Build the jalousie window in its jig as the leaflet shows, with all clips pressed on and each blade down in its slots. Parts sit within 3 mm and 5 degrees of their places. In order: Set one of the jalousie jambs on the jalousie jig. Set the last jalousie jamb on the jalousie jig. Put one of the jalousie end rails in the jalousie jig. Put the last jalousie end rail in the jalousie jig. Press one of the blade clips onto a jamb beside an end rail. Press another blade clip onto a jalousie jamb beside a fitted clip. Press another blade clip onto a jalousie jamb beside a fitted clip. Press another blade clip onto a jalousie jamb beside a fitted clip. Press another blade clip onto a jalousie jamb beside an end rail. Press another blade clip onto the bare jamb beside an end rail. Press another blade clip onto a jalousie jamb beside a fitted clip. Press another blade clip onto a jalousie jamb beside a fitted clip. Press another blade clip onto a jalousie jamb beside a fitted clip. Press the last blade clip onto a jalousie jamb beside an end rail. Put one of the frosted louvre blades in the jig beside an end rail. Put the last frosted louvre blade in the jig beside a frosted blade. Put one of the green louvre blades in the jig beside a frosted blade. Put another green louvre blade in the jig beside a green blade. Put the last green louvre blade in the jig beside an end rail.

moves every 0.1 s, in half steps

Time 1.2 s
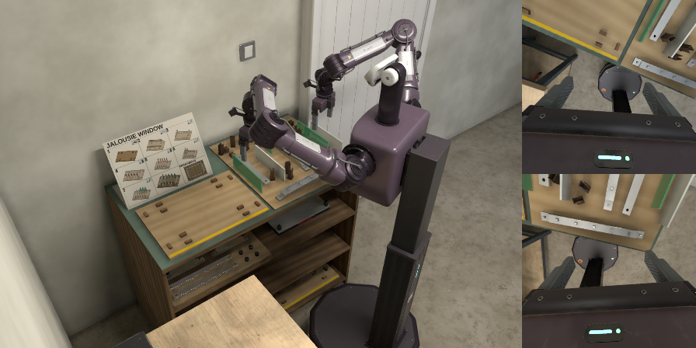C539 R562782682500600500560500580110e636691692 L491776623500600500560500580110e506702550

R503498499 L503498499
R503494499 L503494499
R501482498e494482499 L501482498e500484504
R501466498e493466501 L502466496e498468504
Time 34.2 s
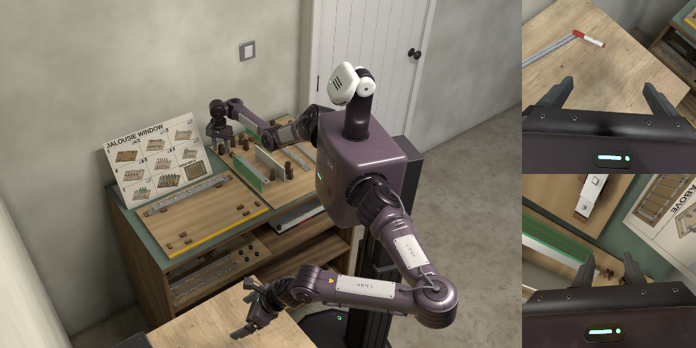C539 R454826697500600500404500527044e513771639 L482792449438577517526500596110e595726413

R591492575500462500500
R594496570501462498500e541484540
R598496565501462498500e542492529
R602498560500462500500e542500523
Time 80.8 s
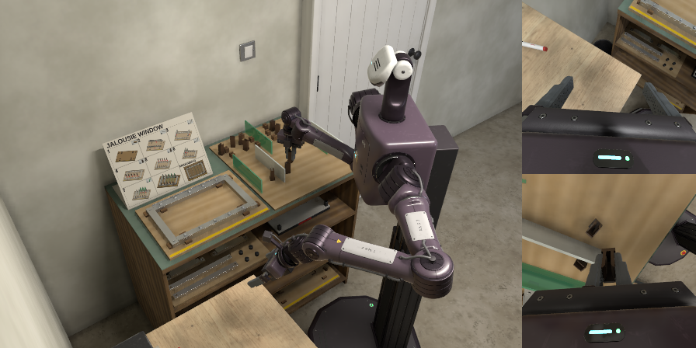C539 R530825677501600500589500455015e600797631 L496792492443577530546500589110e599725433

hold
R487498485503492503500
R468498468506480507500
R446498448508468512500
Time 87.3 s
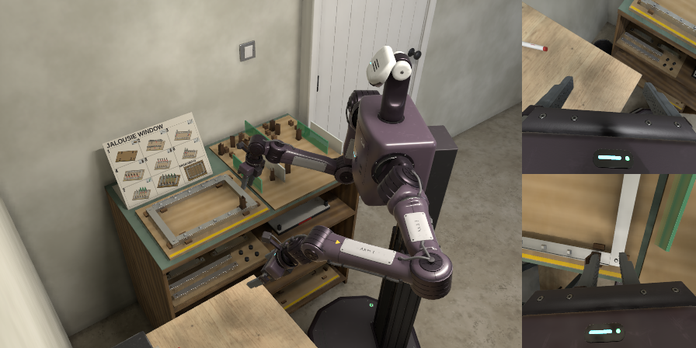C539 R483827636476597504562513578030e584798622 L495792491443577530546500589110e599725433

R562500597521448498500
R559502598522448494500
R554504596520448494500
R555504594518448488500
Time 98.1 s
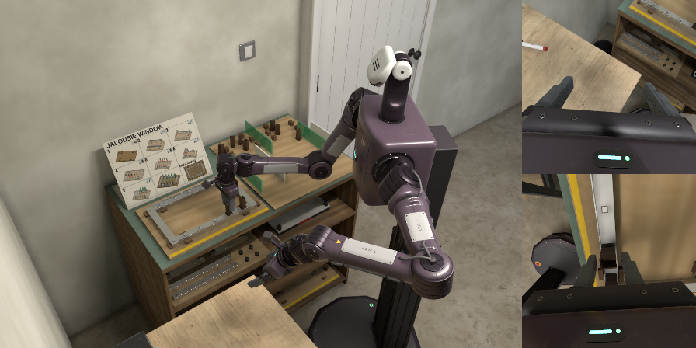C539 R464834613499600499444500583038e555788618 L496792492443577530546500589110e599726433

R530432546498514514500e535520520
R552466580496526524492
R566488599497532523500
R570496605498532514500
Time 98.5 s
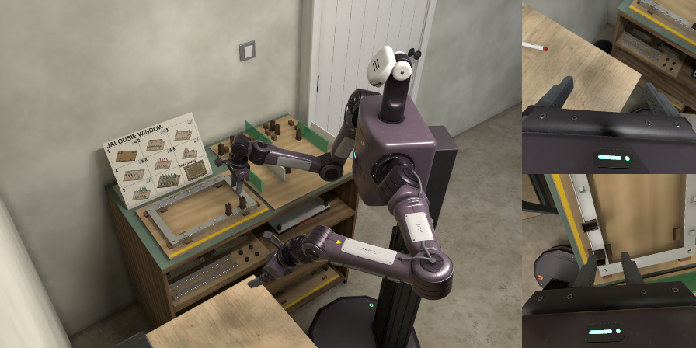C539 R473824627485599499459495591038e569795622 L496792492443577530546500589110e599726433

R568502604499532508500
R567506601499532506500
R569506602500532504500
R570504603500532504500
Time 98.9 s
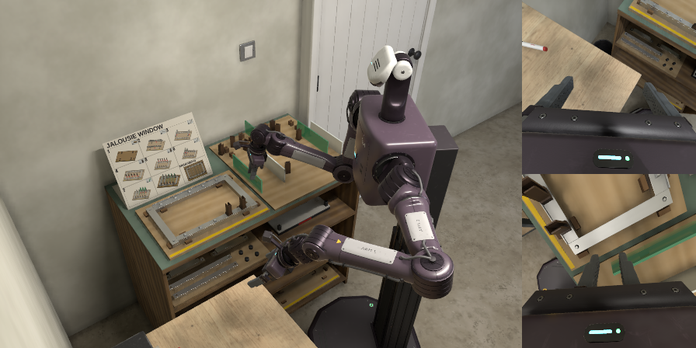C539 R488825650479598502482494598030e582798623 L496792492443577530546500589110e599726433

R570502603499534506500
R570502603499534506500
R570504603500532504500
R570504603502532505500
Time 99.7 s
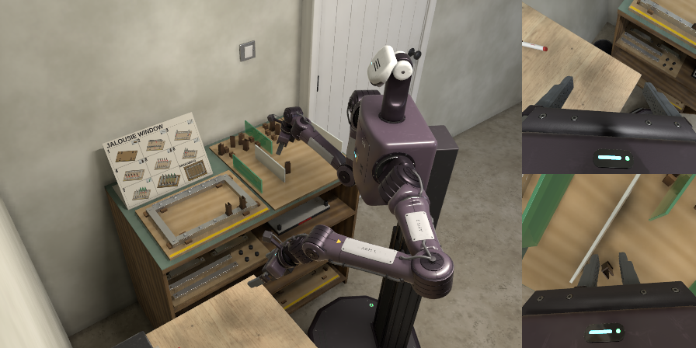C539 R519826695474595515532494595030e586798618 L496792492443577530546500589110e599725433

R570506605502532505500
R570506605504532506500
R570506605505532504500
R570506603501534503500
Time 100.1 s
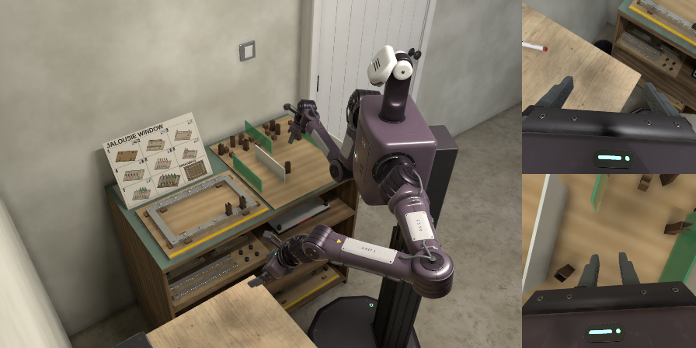C539 R535828718474594523554495584030e579797623 L496792492443577530546500589110e599725433

R567506595494532499500
R561504584486528496500
R547502562486520496500
R531502538493512497500
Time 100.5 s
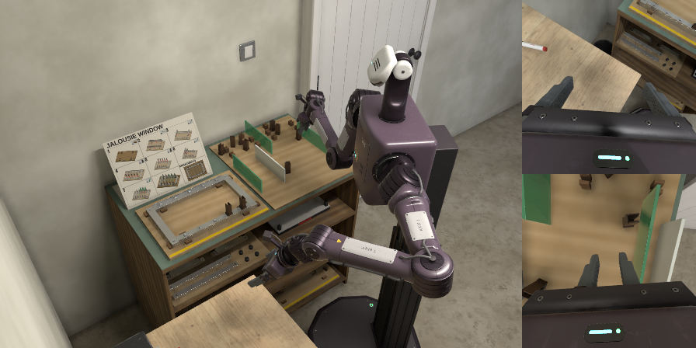C539 R548829736480596520571500571030e577795639 L496791492443577529546500589110e599725433

R515500515496506498500
R505498502
hold
hold
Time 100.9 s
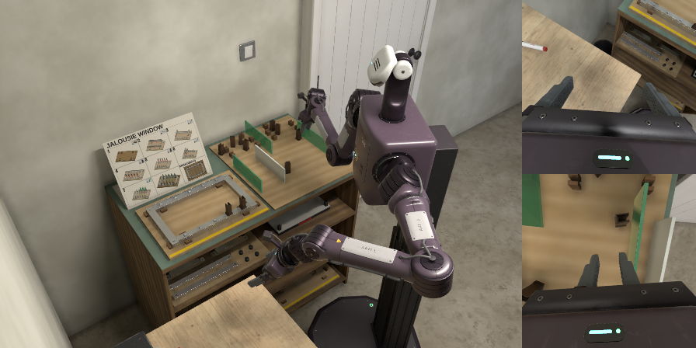C539 R550829737482597518572501569030e577794642 L496792492443577529546500589110e599725433

hold
hold
B503498502
B511494509
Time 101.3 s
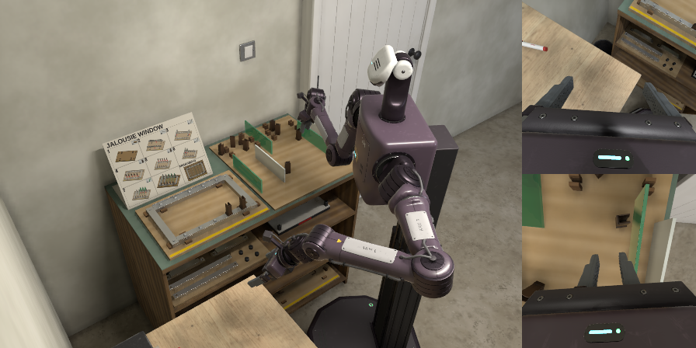C539 R549829738481596519572501569030e577794642 L496791492442576529545500589110e599725433

B523489518
B534484526
B542480531
B546478534
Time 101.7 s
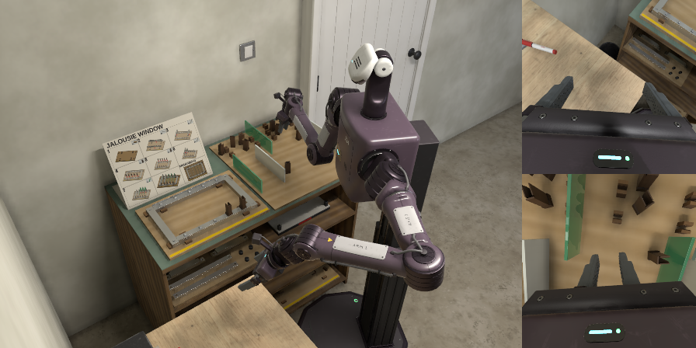C539 R517829738480596517566501575030e557794644 L486792489440577524538500593110e594725438

B547478535
B543480534
B537483529
B528487522
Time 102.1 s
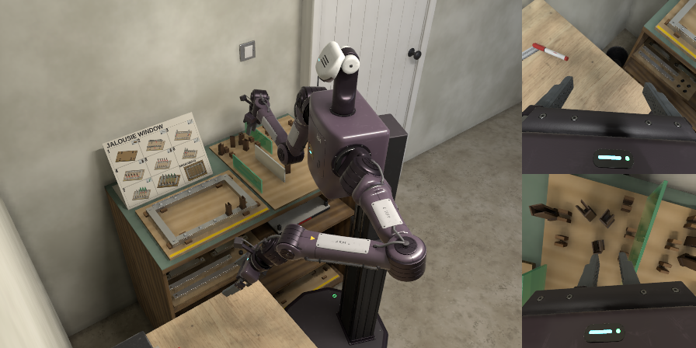C539 R482830736479597515558500581030e529794646 L474792484439577518528500596110e588726445

B517492513
hold
hold
hold
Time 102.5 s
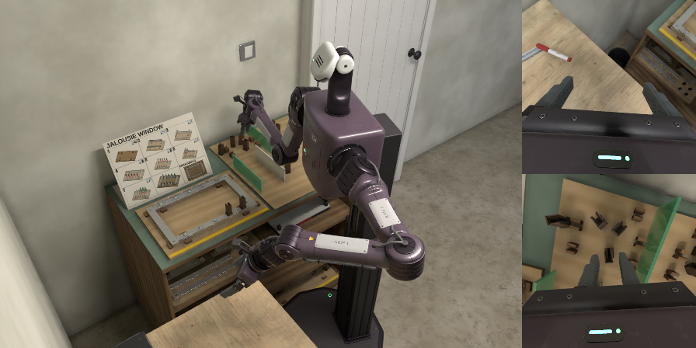C539 R478829735478597515557501582030e523794646 L474791483438576517527500596110e587726446

hold
hold
hold
R499500502
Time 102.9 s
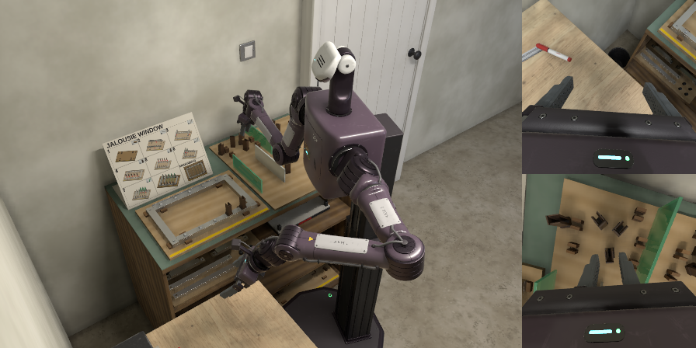C539 R477829735478597515557500582030e523794646 L473792483438577518527500596110e586725446

hold
hold
hold
R503528497
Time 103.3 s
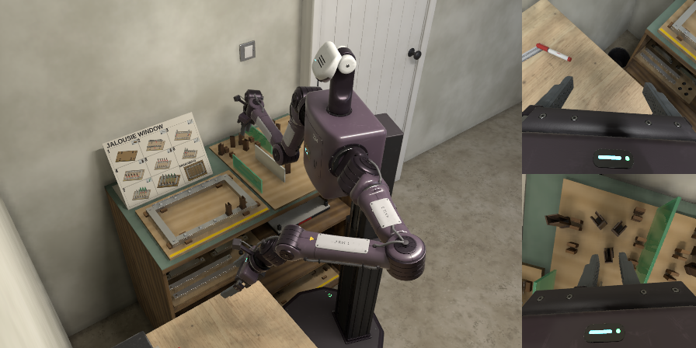C539 R477830735478596515557500582030e523794646 L474791483438576517527500596110e586725446

R502558496
R502562496
R503550499501500498500
R502538501
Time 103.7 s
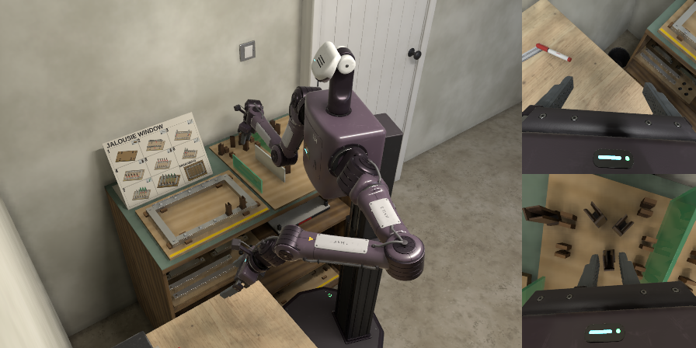C539 R477843734479597515557500582030e522794643 L473792483438577517527500596110e586725446

R502530501
R503526499
R503524499
R503514499
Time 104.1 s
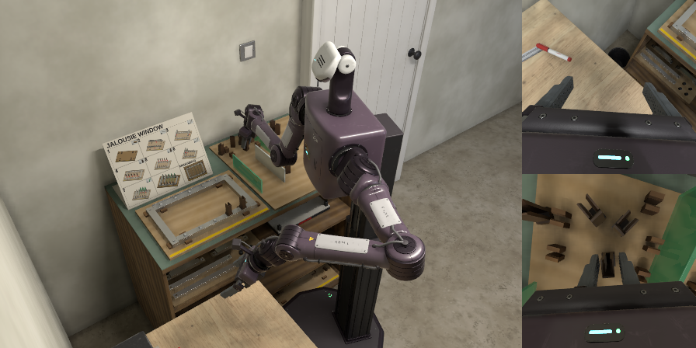C539 R477848734479597515557500582030e521794643 L473792483438577517527500596110e586725446

hold
hold
R502500501500500500470
hold
hold
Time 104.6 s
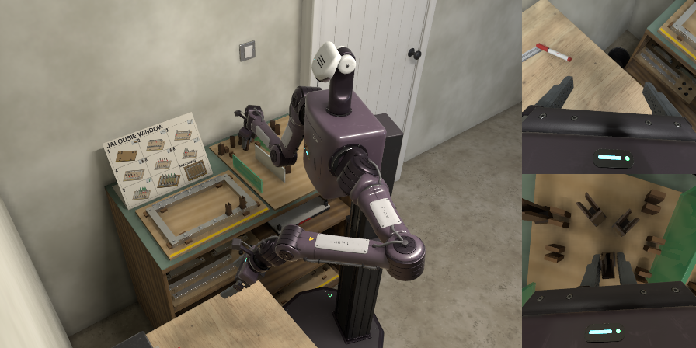C539 R477849734479597515557500582018e521794643 L473792483438577517527500596110e586725446

hold
hold
hold
R502494501
R502478501
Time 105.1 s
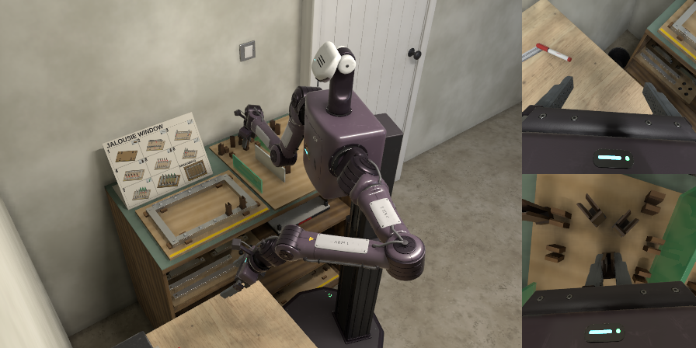C539 R477848734479597515557500582015e521794643 L473792483438577517527500596110e586725446

R503458499
R503434499
R502420501
R502432501
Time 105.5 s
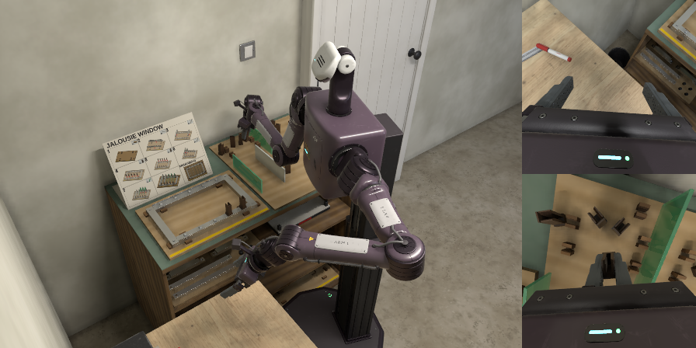C539 R477833734479597515557500582015e523794644 L473792483438577517527500596110e586725446

R502454501
R502476501
hold
hold
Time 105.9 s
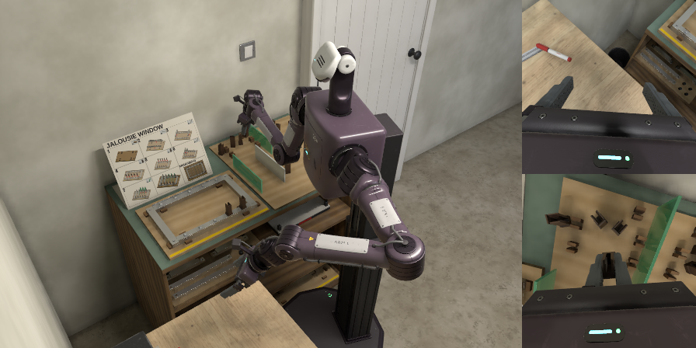C539 R477829734479597515557500582015e524794646 L473792483438577517527500596110e586725446

R497496481501500503500
R494494460503502503500
R488490433505506504500
R482486411506508507500
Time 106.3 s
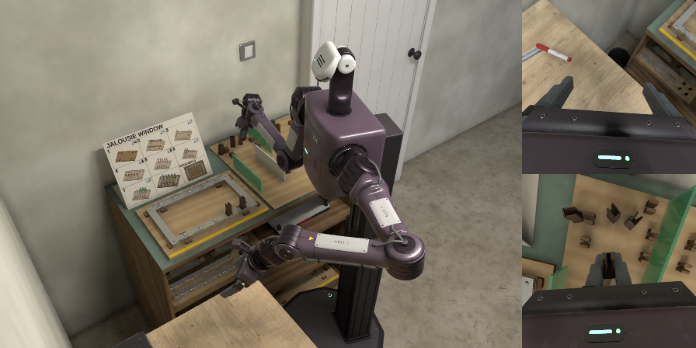C539 R475827723477596518560499580015e527796639 L473792483438577517527500596110e586725446

R478482396507508510500
R478482392507508510500
R477486389504508511500
R476492391500508509500
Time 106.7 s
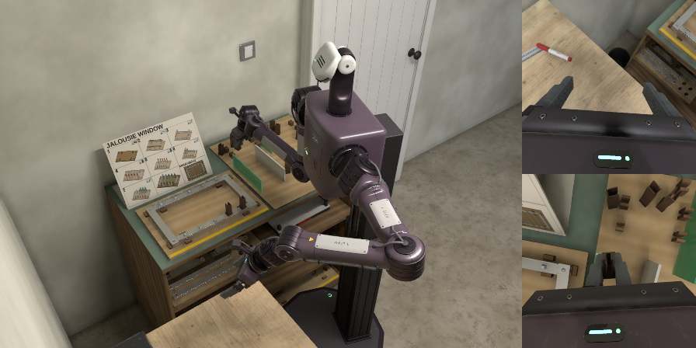C539 R469824699471593524565500576015e542798626 L473792483438577517527500596110e586725446

R476496391497508507500
R475502388496508505500
R475506388494508504500
R477508389494508504500
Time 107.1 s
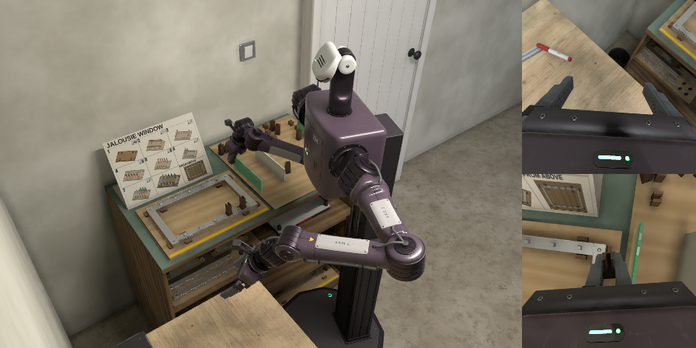C539 R463824674469592524570505571015e559796632 L473792483438577518527500596110e586725446

R475508388492508503500
R477510389493506501500e482480610
R477510387494506499500e450478609
R477510387493508497500e426480590
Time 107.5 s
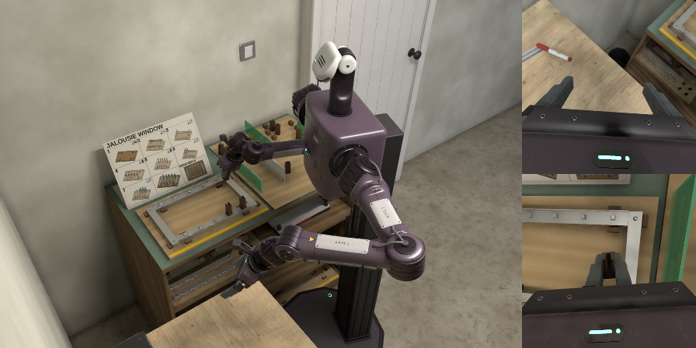C539 R459826651470593522573508567015e557791656 L473792483438577518527500596110e586725446

R477508389493508495500e406486559
R478506392494508493500e396492528
R478506392496508489500
R479506393497508488500
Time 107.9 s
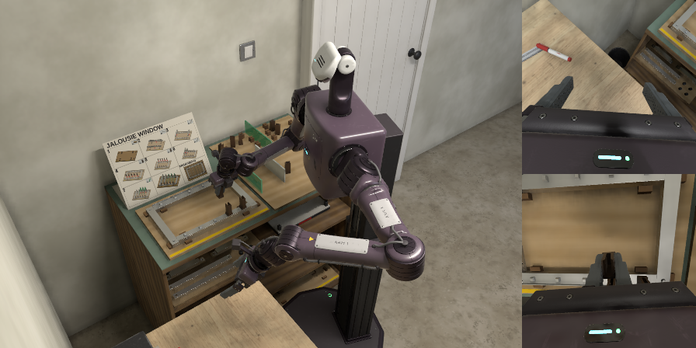C539 R453829622478595520579505561015e535789664 L473792483438577517527500596110e586725446

R479504399499508488500
R480504411500508491500
R485502434501506494500
R491500461500504496500
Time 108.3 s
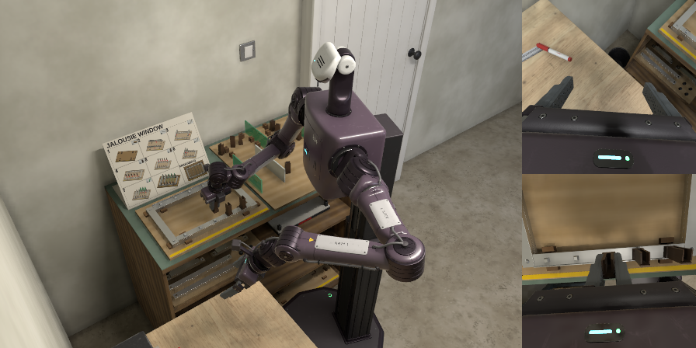C539 R450830604485597521582500557015e519790654 L473792483438577518527500596110e586726446

R496498485
hold
hold
hold
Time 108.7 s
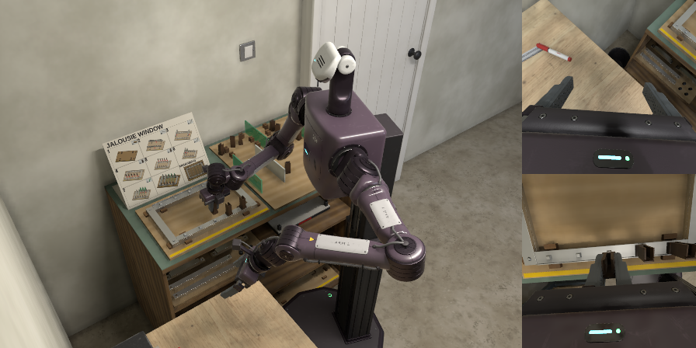C539 R449830603486597521582500557015e518790652 L473792483438577518527500596110e586726446

R498522505
R498542505
R500542504
R500532504
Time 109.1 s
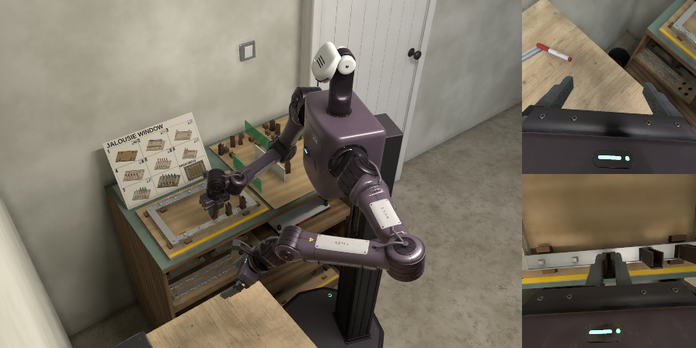C539 R449838603486597521582500557015e521792650 L473792483438577518527500596110e586726446

R502524505
R503516503
R502514501
R502514501
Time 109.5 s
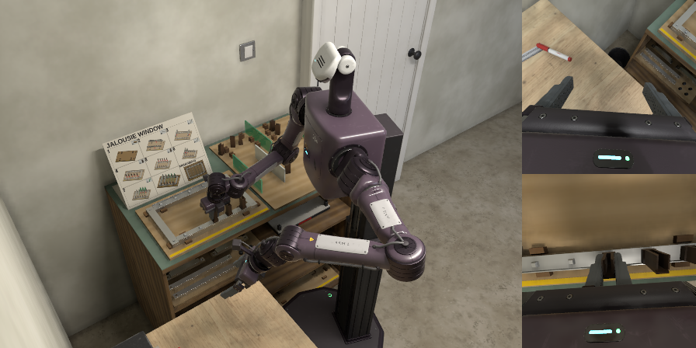C539 R449842603486597521582500557015e523793648 L473792483438577518527500596110e586726446

R500516504
R500512504
R500512504
hold
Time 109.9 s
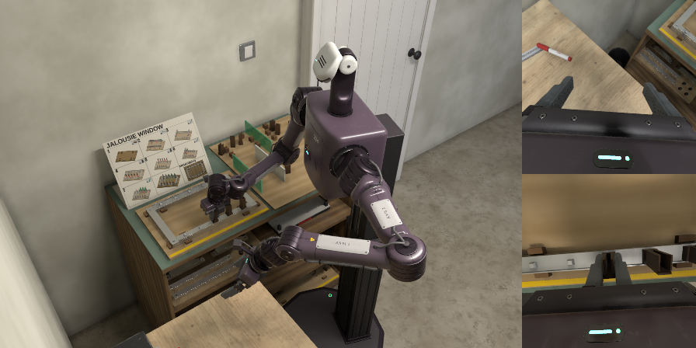C539 R449842603485597521582500557015e523794647 L474792483438576518527500596110e586725446

hold
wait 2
R500508504
R500506504
R500502504
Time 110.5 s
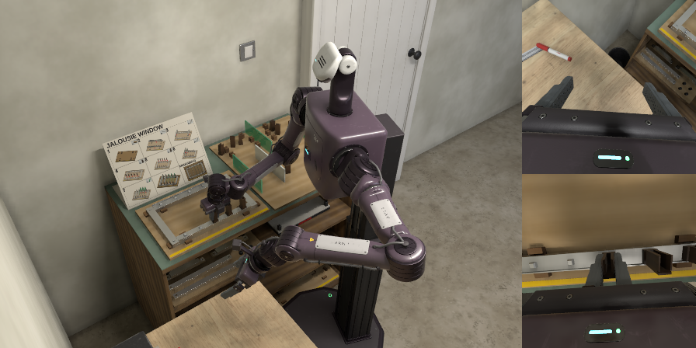C539 R449842603486597521582500557015e523794647 L473792483438577518527500596110e586725446

R500500504
R500498504
hold
hold
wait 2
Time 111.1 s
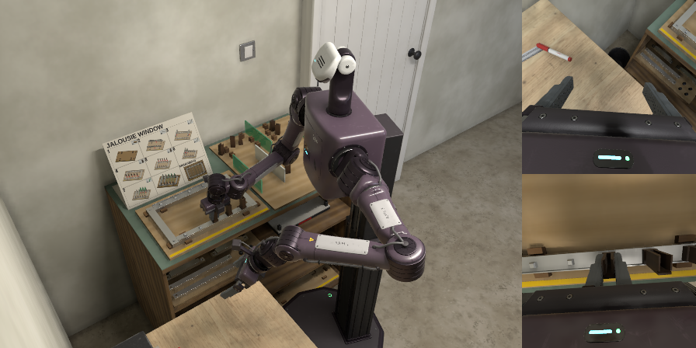C539 R449842603486597521582500557015e523794647 L473792483438577518527500596110e586726446

R500500504
R500504504502500501515
hold
R500504504500500500500
hold
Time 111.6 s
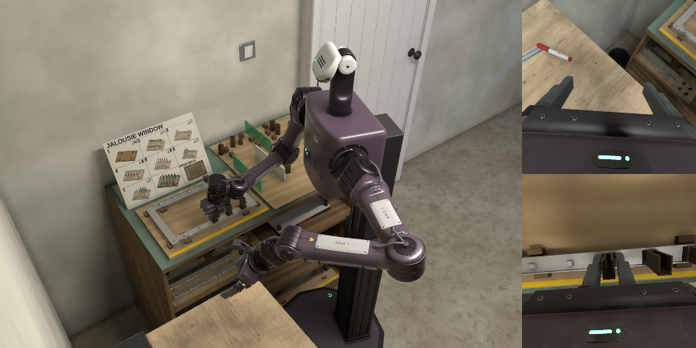C539 R449843604486597521582500557030e523794647 L473792483438577518527500596110e586725446

hold
hold
hold
hold
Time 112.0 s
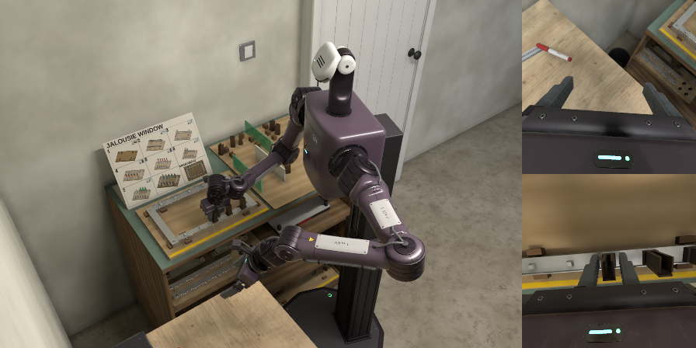C539 R449843604486597521582500557030e523794647 L473792483438577518527500596110e586726446

hold
hold
R501480503
R500456504
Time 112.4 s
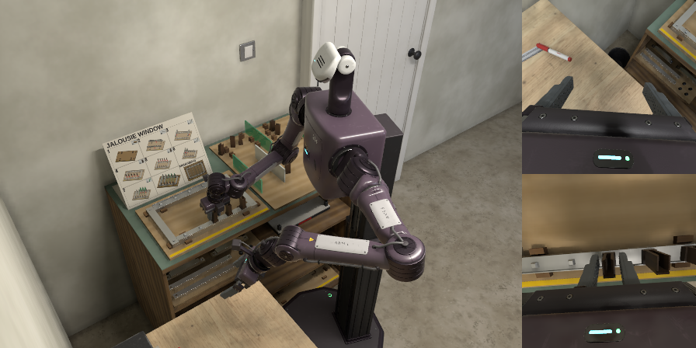C539 R449840604486597521582500557030e523793648 L473792483438577518527500596110e586726446

R494430513499498502500
R487418525498494504500
R466438557499486506500
R448468589500478509500
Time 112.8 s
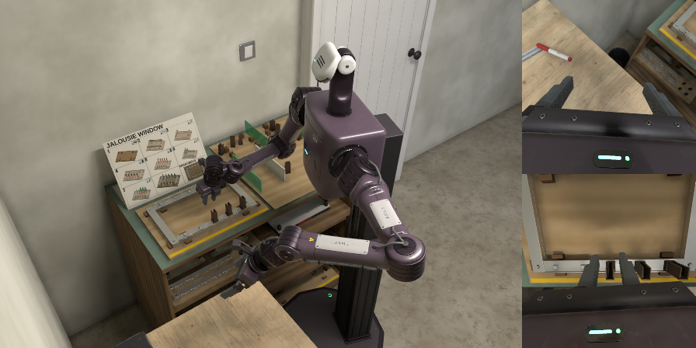C539 R445826610481596520579503561030e520790654 L473792483438577518527500596110e586726446

R444484607501474512500
R449486611503474512500
R458488615506476511500
R467488619507476510500
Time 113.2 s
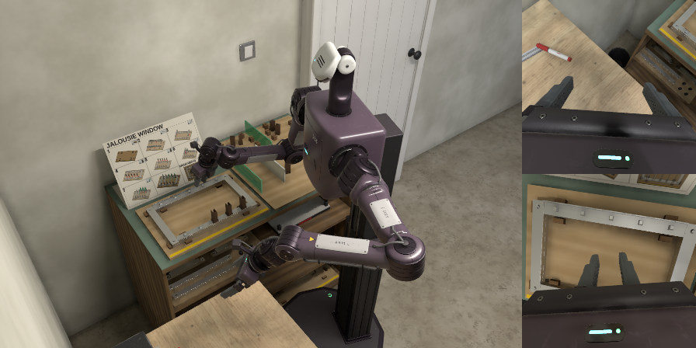C539 R432823637469594517563507577030e530794650 L473792483438577518527500596110e586726446

R476488620508476506500
R484490620510478502500
R493492621509478500500
R499492622507478499500
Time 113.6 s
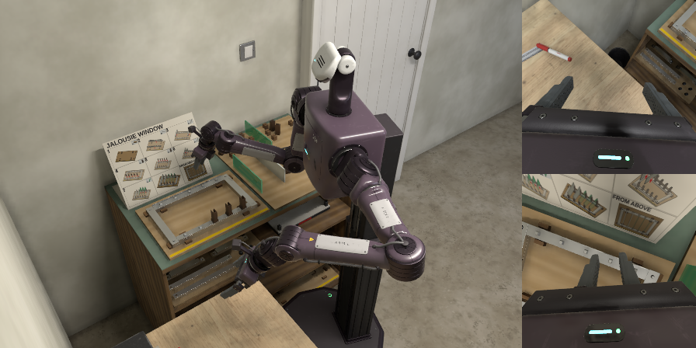C539 R429820664465592516548503587030e532797639 L473792483438577518527500596110e586726446

R506490621507478499500
R512490621507478499500
R520492618508480497500
R527494617506480496500
